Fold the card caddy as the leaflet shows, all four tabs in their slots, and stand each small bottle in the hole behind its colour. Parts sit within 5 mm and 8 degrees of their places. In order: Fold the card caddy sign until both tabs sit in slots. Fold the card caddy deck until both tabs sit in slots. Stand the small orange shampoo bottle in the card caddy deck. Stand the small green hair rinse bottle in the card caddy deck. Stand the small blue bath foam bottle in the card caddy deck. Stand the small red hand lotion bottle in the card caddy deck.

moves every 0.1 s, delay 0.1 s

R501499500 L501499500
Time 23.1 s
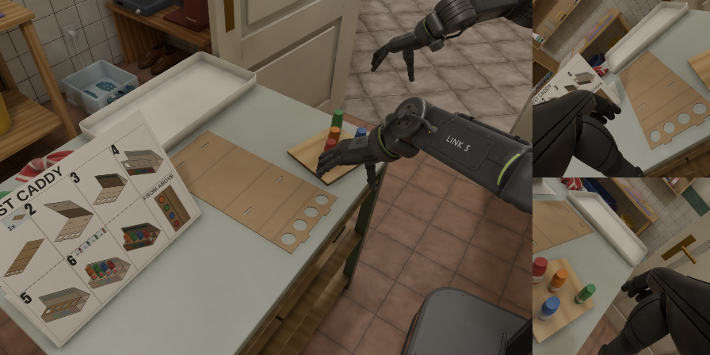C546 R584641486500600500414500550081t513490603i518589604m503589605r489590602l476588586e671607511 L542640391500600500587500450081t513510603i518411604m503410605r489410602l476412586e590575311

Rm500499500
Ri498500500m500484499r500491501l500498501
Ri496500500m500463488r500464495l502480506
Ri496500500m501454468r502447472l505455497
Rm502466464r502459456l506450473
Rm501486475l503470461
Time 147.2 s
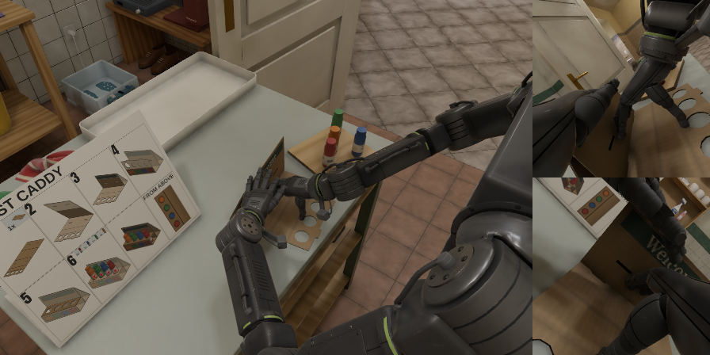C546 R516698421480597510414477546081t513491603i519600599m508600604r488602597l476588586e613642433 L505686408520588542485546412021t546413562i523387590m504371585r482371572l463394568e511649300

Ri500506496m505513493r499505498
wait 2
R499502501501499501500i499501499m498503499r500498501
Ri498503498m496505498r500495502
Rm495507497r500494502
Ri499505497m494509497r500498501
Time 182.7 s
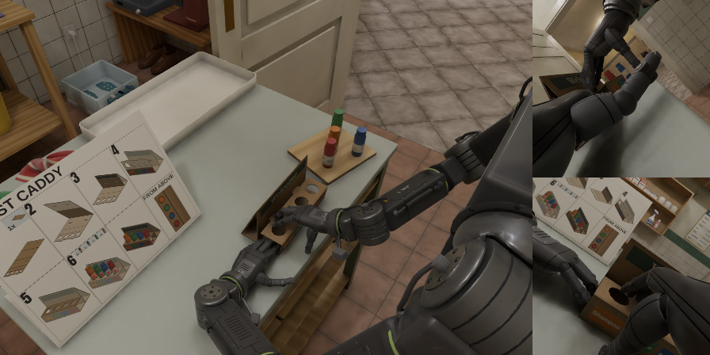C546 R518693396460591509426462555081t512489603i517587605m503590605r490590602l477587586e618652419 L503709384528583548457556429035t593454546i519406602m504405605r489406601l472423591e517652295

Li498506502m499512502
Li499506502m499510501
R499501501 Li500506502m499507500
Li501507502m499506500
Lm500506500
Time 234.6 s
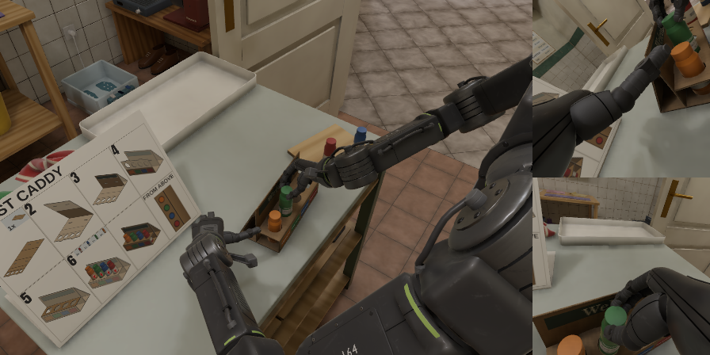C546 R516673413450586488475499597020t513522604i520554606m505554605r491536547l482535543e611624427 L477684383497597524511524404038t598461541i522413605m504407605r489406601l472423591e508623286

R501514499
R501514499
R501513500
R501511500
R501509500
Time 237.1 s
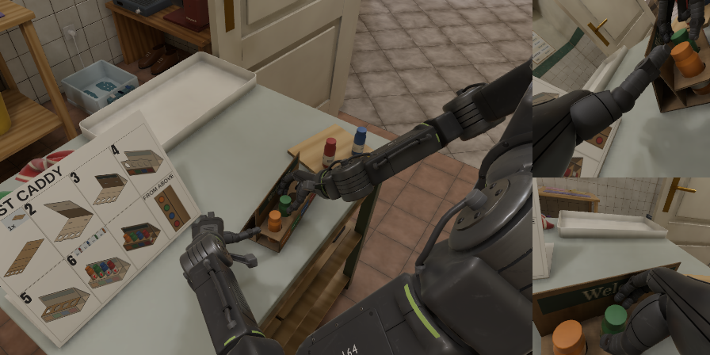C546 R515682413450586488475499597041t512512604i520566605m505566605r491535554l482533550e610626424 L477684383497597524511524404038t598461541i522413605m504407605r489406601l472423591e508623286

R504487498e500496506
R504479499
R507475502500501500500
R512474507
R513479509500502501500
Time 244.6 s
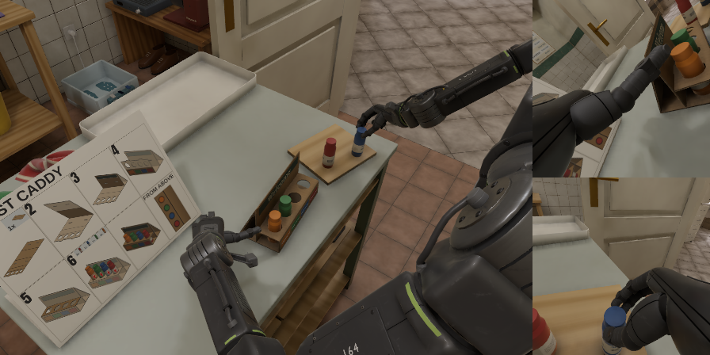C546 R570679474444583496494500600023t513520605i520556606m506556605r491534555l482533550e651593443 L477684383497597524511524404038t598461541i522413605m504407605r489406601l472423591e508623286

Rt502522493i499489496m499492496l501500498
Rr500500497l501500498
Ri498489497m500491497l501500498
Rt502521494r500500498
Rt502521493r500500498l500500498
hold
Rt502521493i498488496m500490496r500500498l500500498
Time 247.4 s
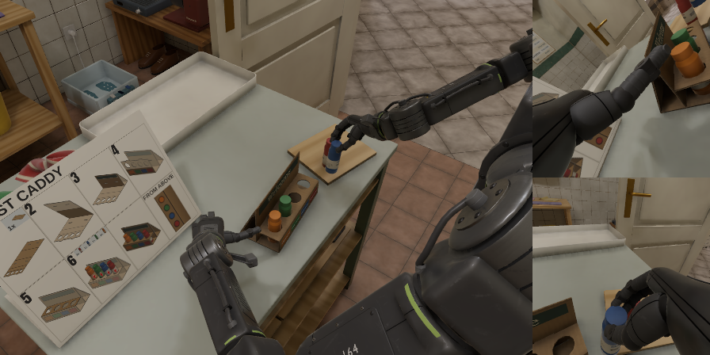C546 R546665442445583491485500599019t513523604i520554606m505555605r492536547l482535542e642603442 L477684383497597524511524404038t598461541i522413605m504407605r489406601l472423591e508624286

R469501474
R471502474500498500500
R473503475500498500500
R474503477500498500500
R475502479500498501500e474514491
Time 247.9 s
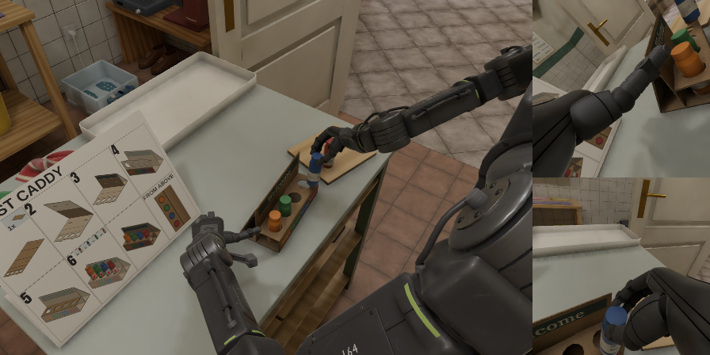C546 R533666432445583490482500598019t513523604i520554606m505555605r492536547l482535542e631612439 L477684383497597524511524404038t598461541i522413605m504407605r489406601l472423591e508623286

R477502481500498501500
R478502482
R481502484500498500500
R487501489
R494499494
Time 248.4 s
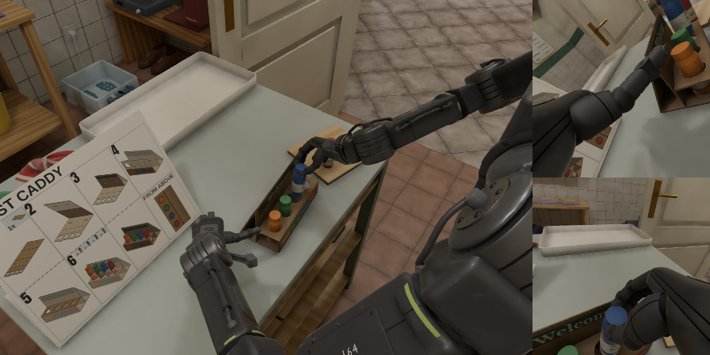C546 R524667425445583488479500598019t513523604i520554606m505555605r492536547l482535542e621618435 L477684383497597524511524404038t598461541i522413605m504407605r489406601l472423591e508623286

hold
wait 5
R501500500
hold
hold
hold
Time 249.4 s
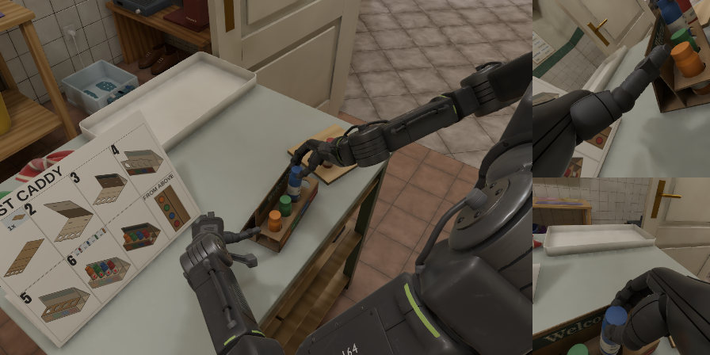C546 R522667423445583488478500598019t513523604i520554606m505555605r492536547l482535542e620619434 L477684383497597524511524404038t598461541i522413605m504407605r489406601l472423591e508623286

R501501500502500497500
R501503500503500495500t502522492i498487495m500490496
R500505500503500495500
R500505500
R501506500
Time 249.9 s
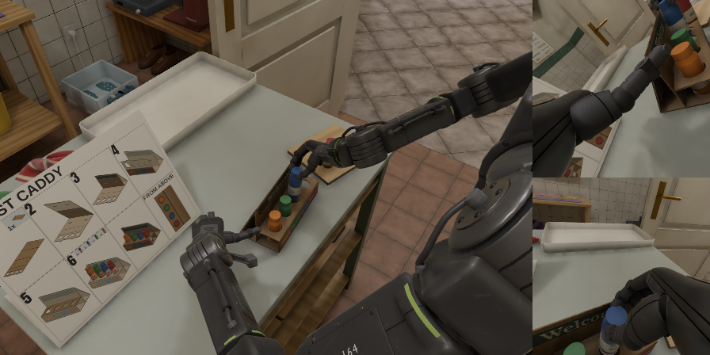C546 R522669424449585490478499598019t513523604i521554605m505555605r492536547l482535542e618619434 L477684383497597524511524404038t598461541i522413605m504407605r489406601l472423591e508623286

R501505499
R502506499
R502505500
hold
R501504501
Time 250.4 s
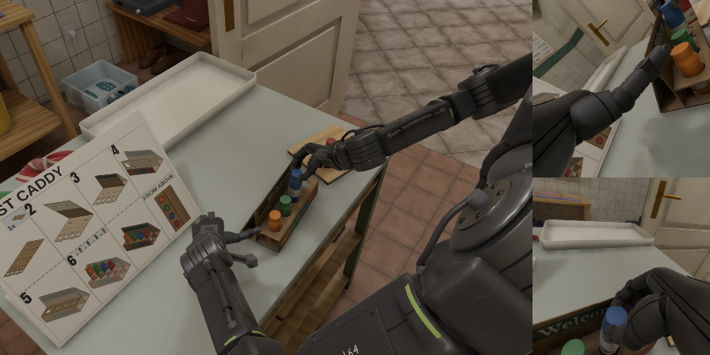C546 R522670424449585490478498598019t513522604i521553605m505555604r492536547l482535542e618620433 L477684383497597524511524404038t598461541i522413605m504407605r489406601l472423591e508623286

hold
Rt502524492m500492497
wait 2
R501502501
R500500501
R501499500
R501498500
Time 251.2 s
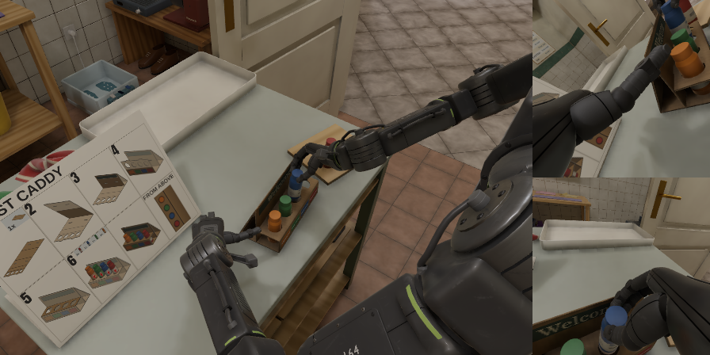C546 R522670424449586490478498598019t513522604i521553605m505554604r492536547l482535542e618619433 L477684383497597524511524404038t598461541i522413605m504407605r489406601l472423591e508623286

hold
hold
hold
R500498501498500498500
R499497501497500496500
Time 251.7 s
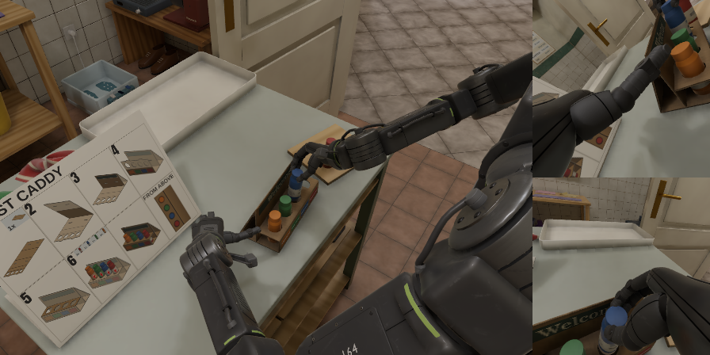C546 R522670424449586490478499598019t513522604i521553605m505555604r492536547l482535542e618619433 L477684383497597524511524404038t598461541i522413605m504407605r489406601l472423591e508623286

R499498502497500495500
R500499500498500497500
R500500500
R501500499e497498502
R501502499
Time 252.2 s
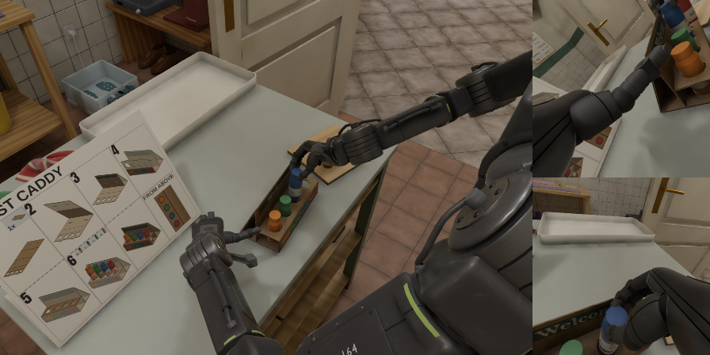C546 R522670424453587487479503598019t512522604i521553605m505555604r492536547l482535542e617619434 L477684383497597524511524404038t598461541i522413605m504407605r489406601l472423591e508623286

R501503500
R501505500
R501505500
R501505500
R501505500
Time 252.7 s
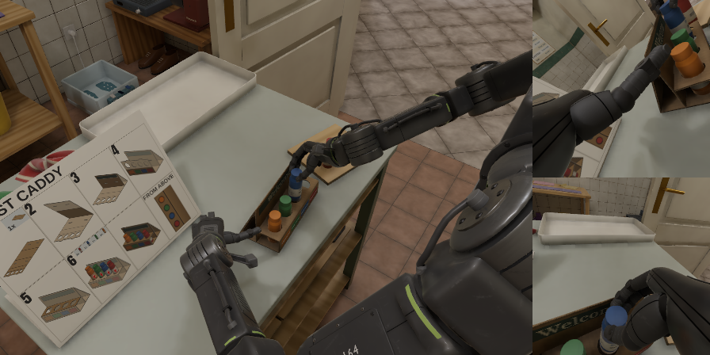C546 R522670424453587487478502598019t513522604i521553605m505555604r492536547l482535542e617618434 L477684383497597524511524404038t598461541i522413605m504407605r489406601l472423591e508623286

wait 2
R501502500
R501500500
R501498500
R501498500
R502498499
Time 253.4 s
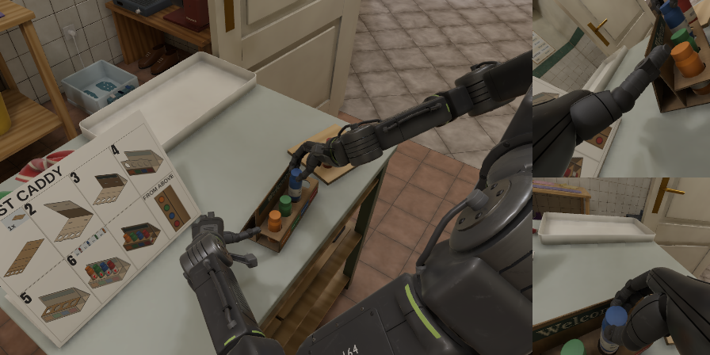C546 R522670424453587487478502598019t513522604i521553605m505555604r492536547l482535542e617618434 L477684383497597524511524404038t598461541i522413605m504407605r489406601l472423591e508623286

Rt504524491
hold
R501499498
hold
hold
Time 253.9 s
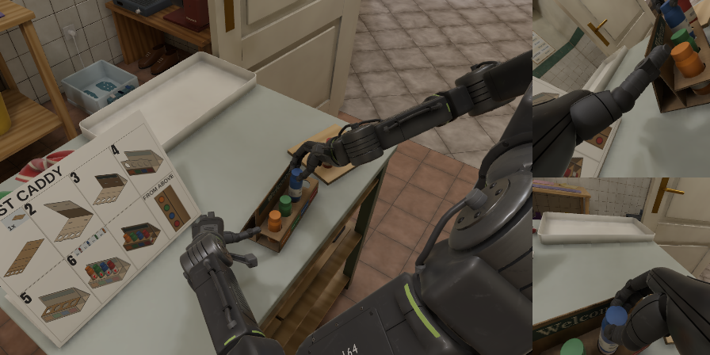C546 R522670424453587487479503598019t513523604i521554605m505555604r492536547l482535542e617618434 L477684383497597524511524404038t598461541i522413605m504407605r489406601l472423591e508623286

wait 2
R501500500
R501501500
hold
R501502500
hold
R501502499
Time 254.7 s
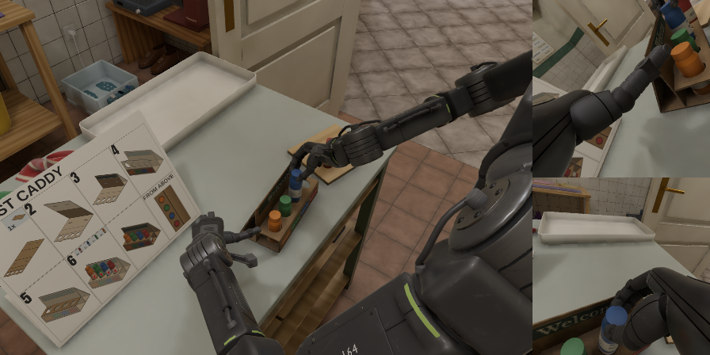C546 R522671424453587487478503598019t513523604i521554605m505555604r492536547l482535542e617619434 L477684383497597524511524404038t598461541i522413605m504407605r489406601l472423591e508623286

R501502499
hold
hold
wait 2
R501503499
R501506499
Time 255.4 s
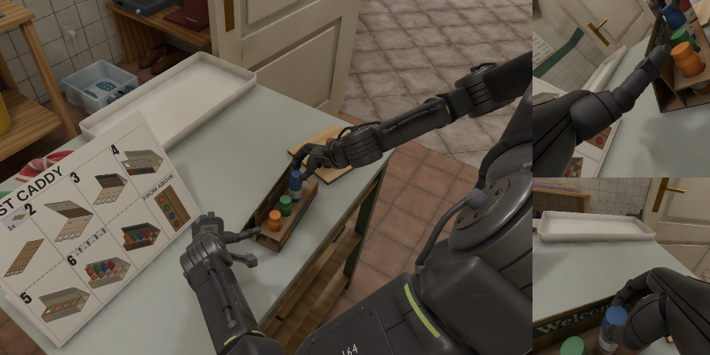C546 R522671424453587487478503598019t513523604i521554605m505555604r492536547l482535542e617619434 L477684383497597524511524404038t598461541i522413605m504407605r489406601l472423591e508623286

R501510499
R501512499
R501514499
R501515499
R501515500
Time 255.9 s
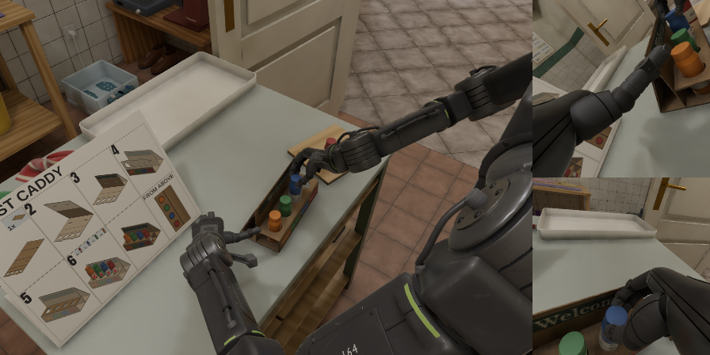C546 R522675424453587487478503598019t513523604i521554605m505555604r492536547l482535542e617620432 L477684383497597524511524404038t598461541i522413605m504407605r489406601l472423591e508623286

R500514500e496502497
R501512500
R501510500
hold
R501503500
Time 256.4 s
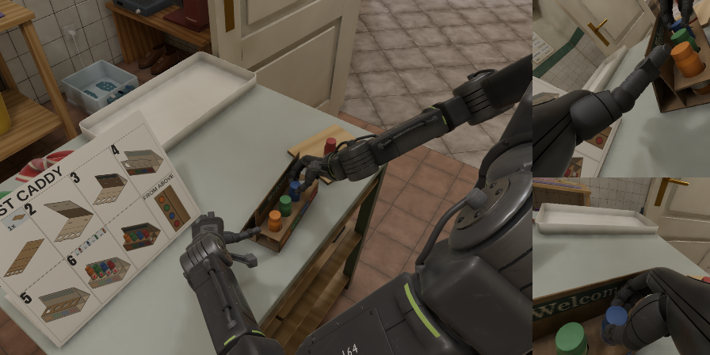C546 R522681424453587487478503598019t513523604i521554605m505555604r492536547l482535542e616621431 L477684383497597524511524404038t598461541i522413605m504407605r489406601l472423591e508623286

hold
hold
hold
R501501500t501512497i498493498m500496499
R501499500t499500500i500499500m500500501
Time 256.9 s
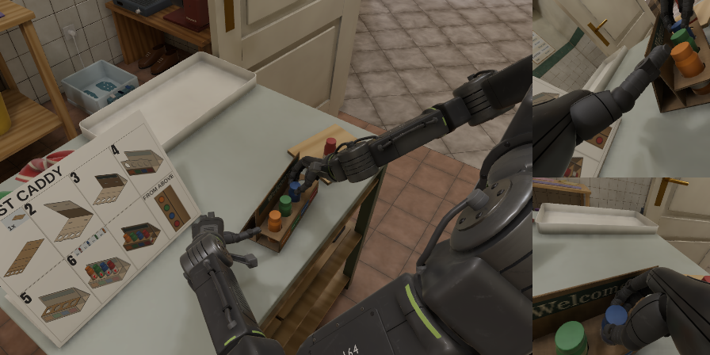C546 R522681424453587487478502598019t514523604i521554605m505555604r492536547l482535542e616622431 L477684383497597524511524404038t598461541i522413605m504407605r489406601l472423591e508623286

Rt500499500i500501500m500501500
R502499499t500499500i500502500m500502500
R503496498t500499500i500502500m500502500
R504492498t500498500i500503500m500503500
R504485498t499492500i500509500m500509500r500499503l500499503
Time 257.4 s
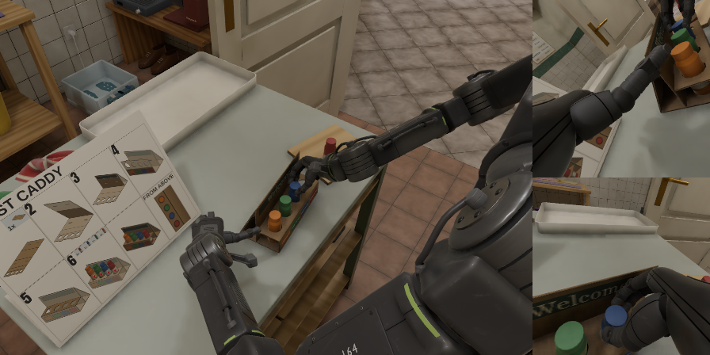C546 R522681424453587487478503598025t514520604i521556605m505557604r492536547l482535542e616622431 L477684383497597524511524404038t598461541i522413605m504407605r489406601l472423591e508623286

R505479500i499509500
R507476503t499495500m500505501r500499506l501499505
R509477506r500499504l500499502
R508484506r500500503l500500501
Rr500500502l500500501
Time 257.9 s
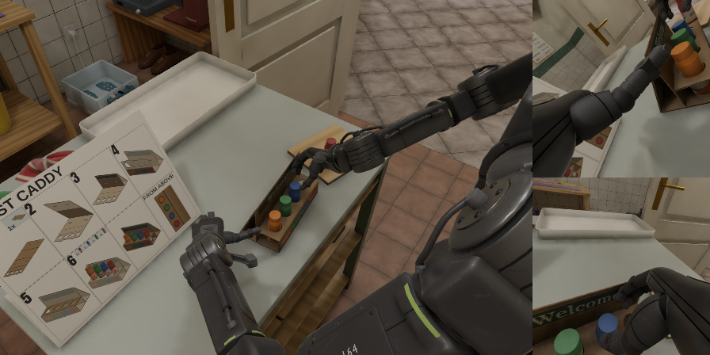C546 R524674424453587487479503598041t513512605i520566605m505566605r492534553l482533547e619619433 L477684383497597524511524404038t598461541i522413605m504407605r489406601l472423591e508623286

Rr500500502l501500503
R501498500500500501500
Re498498503
hold
hold
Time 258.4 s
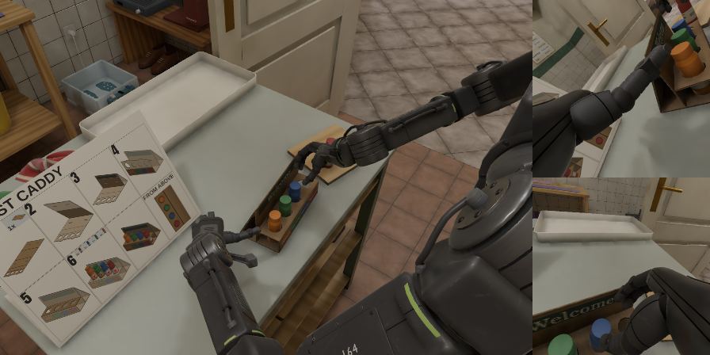C546 R525672425453587487479502598041t513512604i520566605m505566605r492534555l482533550e620618434 L477684383497597524511524404038t598461541i522413605m504407605r489406601l472423591e508623286

hold
hold
R509496506
R518492514500501501500
R525490522500501502500
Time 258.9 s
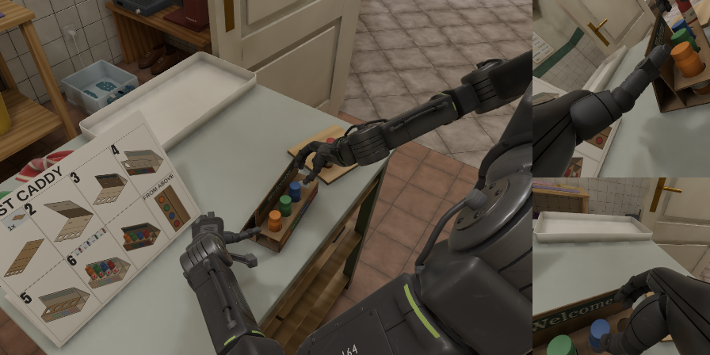C546 R526671426452587487479502598041t513512604i520566605m505566605r492534555l482533550e620618435 L477684383497597524511524404038t598461541i522413605m504407605r489406601l472423591e508623286

R528491527500501503500
R528494529
R528497531500500502500e527477513
R526499532501500502500
R526499534501500502500
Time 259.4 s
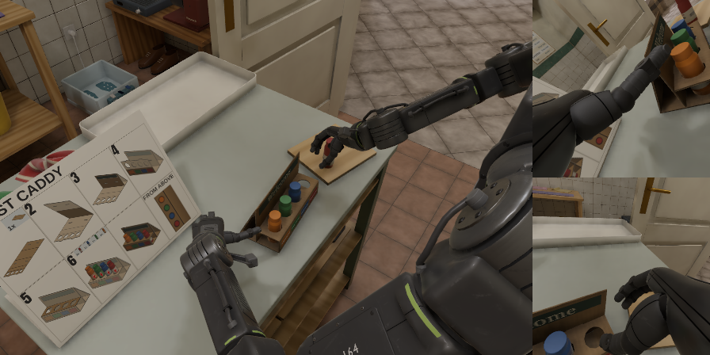C546 R537668437450586488479502598041t513512604i520566605m505566605r492534555l482533550e632611440 L477684383497597524511524404038t598461541i522413605m504407605r489406601l472423591e508623286

R526499534500501502500
R527499534500501502500
R525501533500501502500
R521504532
R518506531501500502500
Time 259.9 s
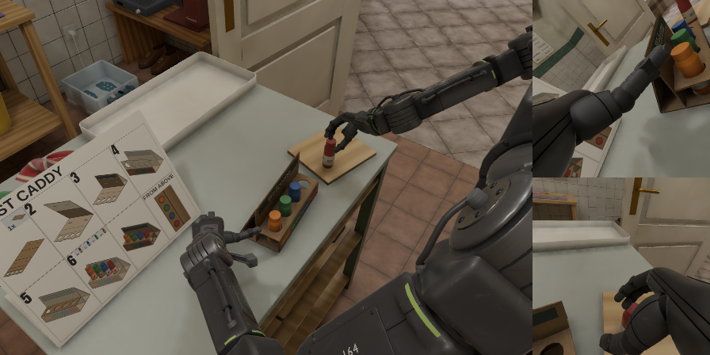C546 R547669451447584488480501598041t513512604i520566605m505566605r492534555l482533550e642602443 L477684383497597524511524404038t598461541i522413605m504407605r489406601l472423591e508623286

R515506530e507489504
R514506527500501502500
R512506523
R508504515
hold
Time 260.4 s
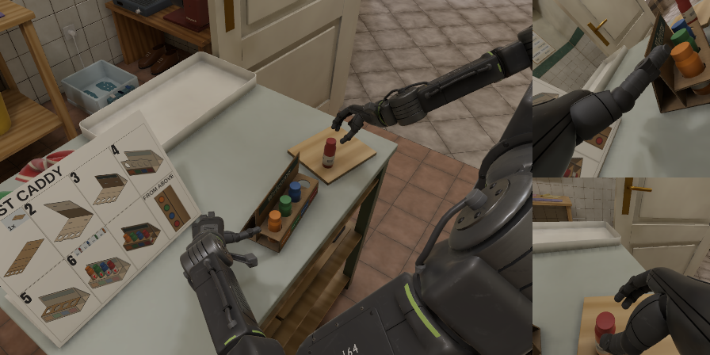C546 R552671462445583489481501598041t513512604i520566605m505566605r492534555l482533550e645597444 L477684383497597524511524404038t598461541i522413605m504407605r489406601l472423591e508624286

hold
R501499500
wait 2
R498503498
R495507497
R491512497
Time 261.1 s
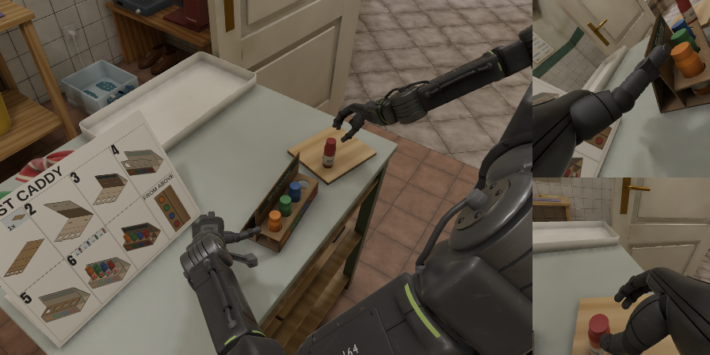C546 R553672464445583489481501598041t513512604i520566605m505566605r492534555l482533550e646597444 L477684383497597524511524404038t598461541i522413605m504407605r489406601l472423591e508624286

R490515497
R490516497
R492514497
R495510498
hold
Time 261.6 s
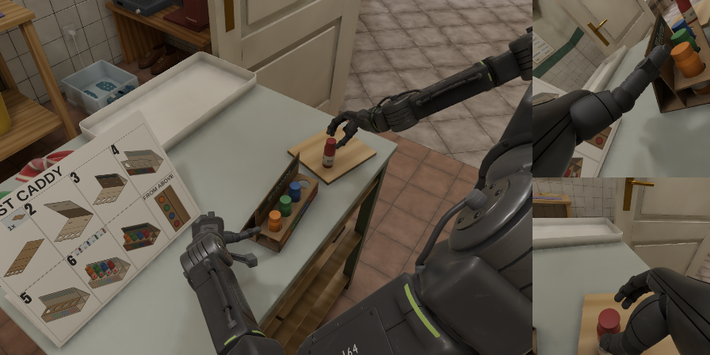C546 R549678463445583489481501598041t513512604i520566605m505566605r492534555l482533550e642602443 L477684383497597524511524404038t598461541i522413605m504407605r489406601l472423591e508624286

hold
hold
hold
R500499498t500505500i500495500m500495500
R500498498
Rt500505500i500495500m500495500
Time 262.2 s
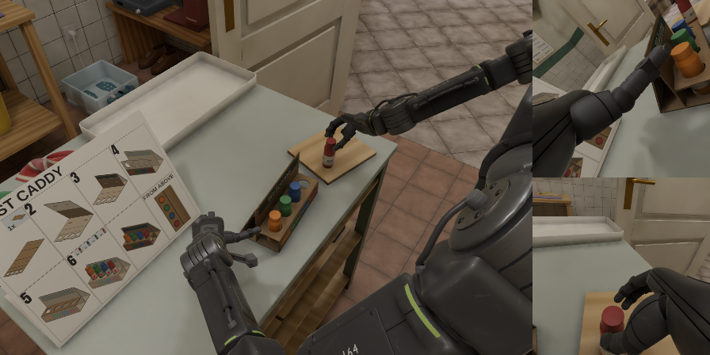C546 R548679463445583489481501598036t513514605i520564605m505563606r492534555l482533550e641604442 L477684383497597524511524404038t598461541i522413605m504407605r489406601l472423591e508624286

Rt500504500i500495500m500494500
Rt500504500i500495500m500495500
Rt500504500i500495500m500494500
Rt500504500i500495500m500494500
Rt499500500i500495500m500494500
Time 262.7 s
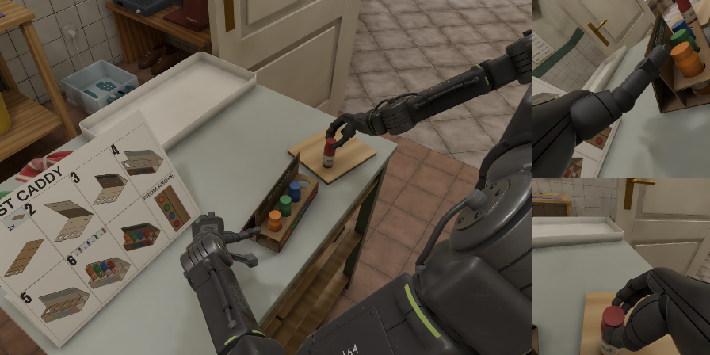C546 R548679463445583489481501598023t513520605i520556605m505555606r492534555l482533550e641604442 L477684383497597524511524404038t598461541i522413605m504407605r489406601l472423591e508624286

Rt500505499i499498500m500497499
Rt501516496i499495498m500495497r500500499l500500499
Rt502525492i498492497m499491495r500500497l500500498
Rt503525491i498490496m499489494
Rt502524492i498487496m499488495r500500498l500500498
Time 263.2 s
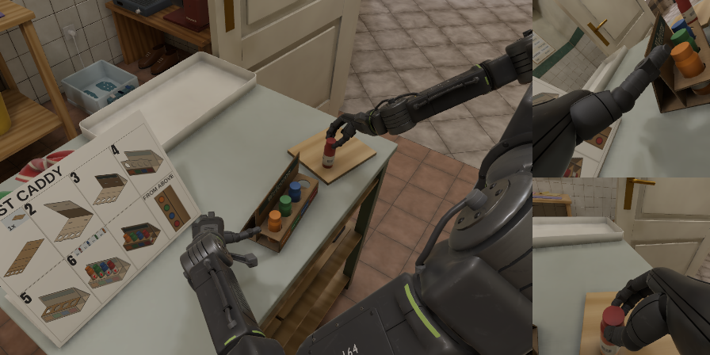C546 R548679463445583489481501598020t513522604i520555605m505553605r492534553l482533548e641604442 L477684383497597524511524404038t598461541i522413605m504407605r489406601l472423591e508624286

Rm500488495r500500498l500500498
Rr500500498
Rr500500498l500500498
R500497499
R501491499r500500498l500501498
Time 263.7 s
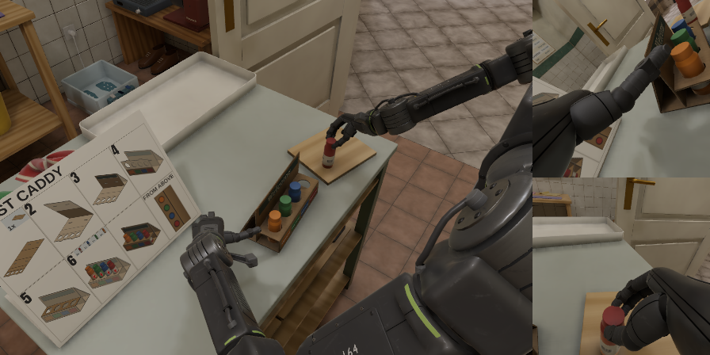C546 R548679463445583489481501598020t513522604i520555605m505553605r492534550l482533546e641604442 L477684383497597524511524404038t598461541i522413605m504407605r489406601l472423591e508624286

R501485499
R501481499
R500479497r500501499l500501499
R498479494
R496480489e500491504
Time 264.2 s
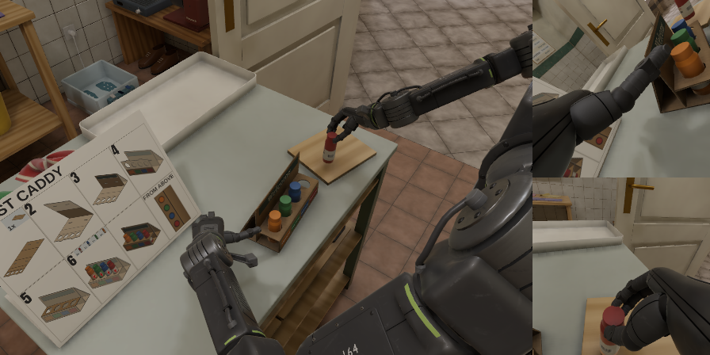C546 R548673462445583489481500598020t513522604i520555605m505553605r492535548l482535544e642601444 L477684383497597524511524404038t598461541i522413605m504407605r489406601l472423591e508624286

R493482484r499501499l500500499
R490485480
R487488478500499501500
R486491476500499502500
R484495476
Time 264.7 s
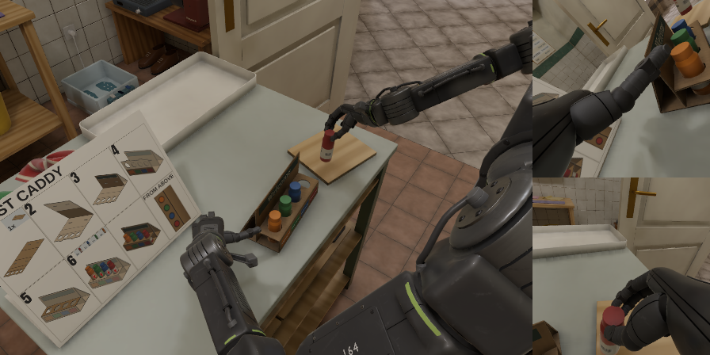C546 R545667456445583489481500598019t513522604i520555605m505553605r491536547l482535543e642599444 L477684383497597524511524404038t598461541i522413605m504407605r489406601l472423591e508623286

R484497476500499502500
R484498476500499503500
R484498476499499503500e487512496
R485499476499499503500
R484500477
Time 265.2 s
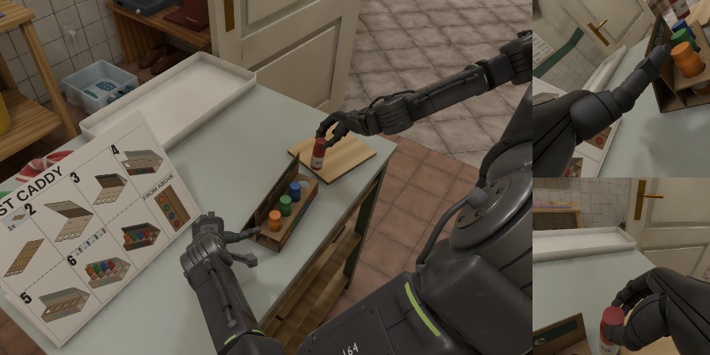C546 R538666447442581488480500598019t513522604i520555605m505553605r491536547l481535543e638604443 L477684383497597524511524404038t598461541i522413605m504407605r489406601l472423591e508623286

R485502478
R484503479500499501500
R485504481
R487504484
R489505486
